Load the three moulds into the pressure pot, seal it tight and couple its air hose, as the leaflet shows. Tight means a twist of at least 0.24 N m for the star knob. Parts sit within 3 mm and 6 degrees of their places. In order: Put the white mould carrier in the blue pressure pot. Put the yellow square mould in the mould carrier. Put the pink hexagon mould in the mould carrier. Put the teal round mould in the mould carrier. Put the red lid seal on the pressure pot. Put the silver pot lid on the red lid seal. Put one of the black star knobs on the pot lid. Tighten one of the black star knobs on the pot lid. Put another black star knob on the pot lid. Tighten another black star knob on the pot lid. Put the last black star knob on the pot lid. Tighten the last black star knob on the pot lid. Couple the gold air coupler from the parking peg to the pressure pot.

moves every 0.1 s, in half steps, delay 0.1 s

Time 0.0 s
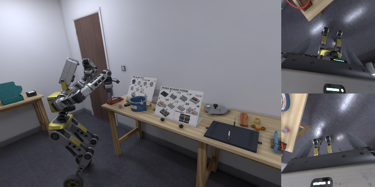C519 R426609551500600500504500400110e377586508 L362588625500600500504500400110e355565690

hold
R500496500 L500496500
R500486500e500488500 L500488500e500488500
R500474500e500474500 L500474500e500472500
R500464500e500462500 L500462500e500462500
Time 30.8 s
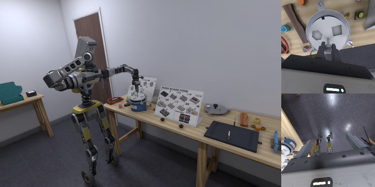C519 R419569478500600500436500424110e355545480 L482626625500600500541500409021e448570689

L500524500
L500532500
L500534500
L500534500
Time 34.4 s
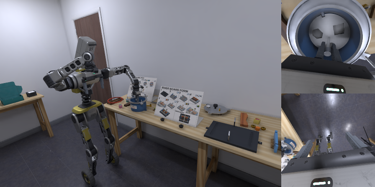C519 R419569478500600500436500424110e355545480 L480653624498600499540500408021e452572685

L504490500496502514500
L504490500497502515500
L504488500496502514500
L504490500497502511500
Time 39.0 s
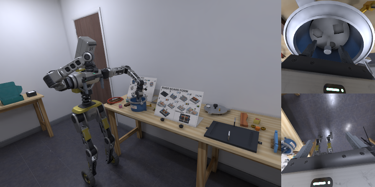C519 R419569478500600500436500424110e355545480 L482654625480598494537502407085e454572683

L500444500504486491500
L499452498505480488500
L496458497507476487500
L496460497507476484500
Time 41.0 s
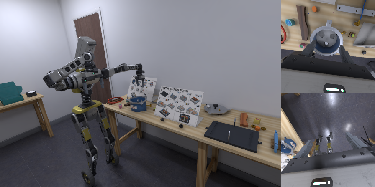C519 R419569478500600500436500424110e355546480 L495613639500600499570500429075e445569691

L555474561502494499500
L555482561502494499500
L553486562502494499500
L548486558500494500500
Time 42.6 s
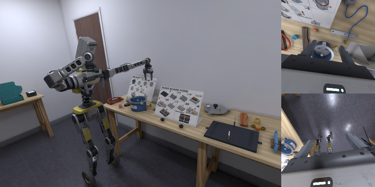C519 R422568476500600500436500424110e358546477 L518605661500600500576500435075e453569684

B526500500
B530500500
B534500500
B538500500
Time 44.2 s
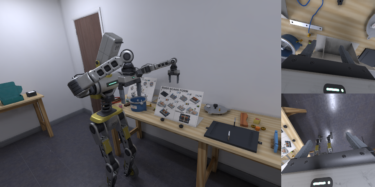C519 R485568423500600500436500424110e420546425 L581605609500600500576500435075e515569632

B573500500
B574500500
B574500500
B574500500
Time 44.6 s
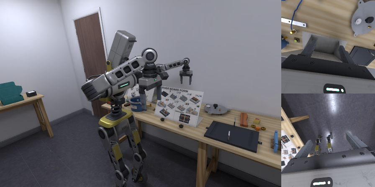C519 R513569400500600500436500424110e451546399 L609605585500600500576500435075e546569606

B574500500
B574500500
B574500500
B573500500
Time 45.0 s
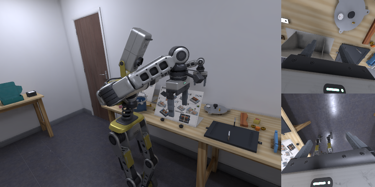C519 R538569379500600500436500424110e476546378 L634605564500600500576500435075e571569585

B571500500
B569500499
B568500499
B566500500
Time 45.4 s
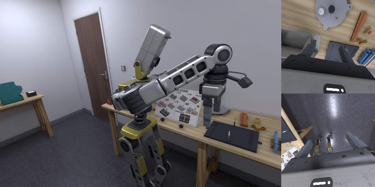C519 R559569361500600500435500424110e494546363 L655605547500600500576500434075e589569570

B563500501
B560500500
B558500500
B555500500
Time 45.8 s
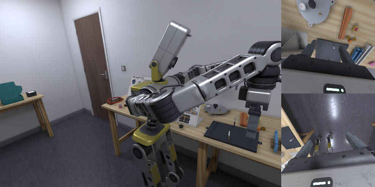C519 R582569341500600500435500424110e520546341 L679605526500600500576500434075e615569548

B551500500
B547500500
B544500500
B540500500
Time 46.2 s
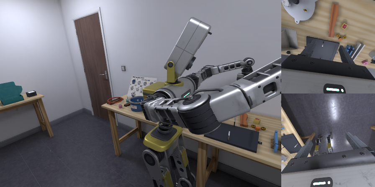C519 R599569327500600500436500424110e537546327 L696605512500600500576500435075e632569535

B536500500
B532500500
B527500500
B523500500
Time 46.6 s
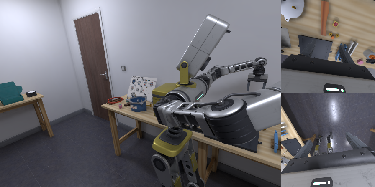C519 R610569318500600500436500424110e545546320 L706605503500600500576500434075e641569527

B518500500
B514500500
B509500500
hold
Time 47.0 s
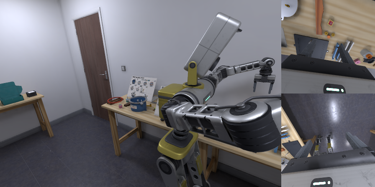C519 R616569312500600500436500424110e552546315 L713605498500600500576500434075e647569522

hold
hold
hold
hold
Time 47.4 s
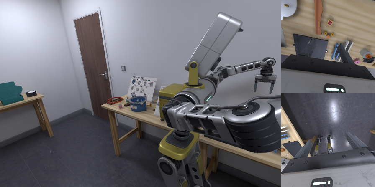C519 R617568312500600500436500424110e552546314 L713605498500600500576500435075e648569521

L505516504500504500485
L508536509500506500500
L514560517500510500500
L521576520500514500500
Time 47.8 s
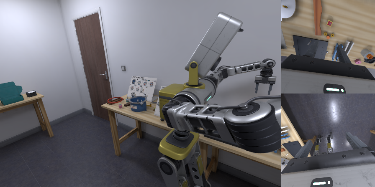C519 R617569312500600500436500424110e552546314 L714610499500600500573500432060e647569522

L523582521500516500500
L522582520500516500500
L520584519500516500500
L517584518499516498500
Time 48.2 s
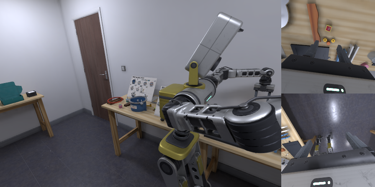C519 R617569312500600500436500424110e552546314 L719628503500600500565500424060e650571519

L514584517499512498500
L511584512500508500500
L506578506
L503568501502502499500
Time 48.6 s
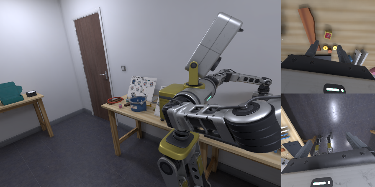C519 R617568312500600500436500424110e552546314 L722645506500600500559500419060e653573516

L500550500
L500534500
L500518500
hold
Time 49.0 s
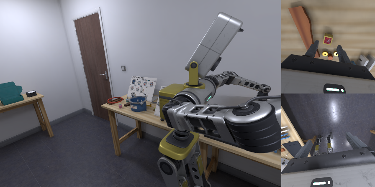C519 R617569312500600500436500424110e552546314 L722657507500600500558500418060e655576513

hold
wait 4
L498500501
hold
hold
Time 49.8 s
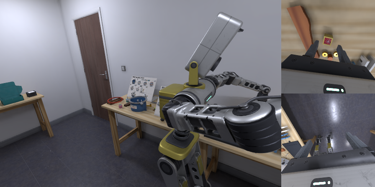C519 R617569312500600500436500424110e552546314 L722657507500600500558500418060e655576513

hold
L498508501500500500490
L498516501
L497528499
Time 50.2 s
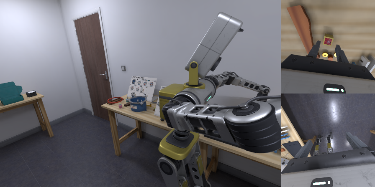C519 R617569312500600500436500424110e552546314 L722659507500600500558500418050e655577513

L496536497
L495536498500502500500
L496530500
L497524499
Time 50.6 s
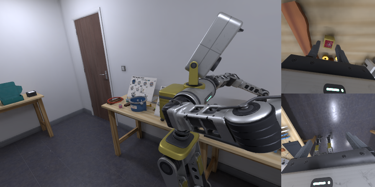C519 R617569312500600500436500424110e552546314 L721666507500600500557500418050e656579511

L499516498
L500508500
hold
hold
